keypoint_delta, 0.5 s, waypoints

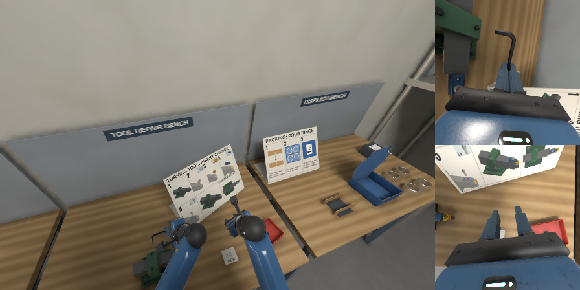R 62 695 363, -21 81 54, 84 -13 52, 34. L -211 724 332, -62 68 38, -21 -62 76, 6. Base. Camera 860, 0 62 79, 100 0 0

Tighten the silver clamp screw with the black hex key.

R544499504508480538514476524 L596552453481380552471387580 B500500500
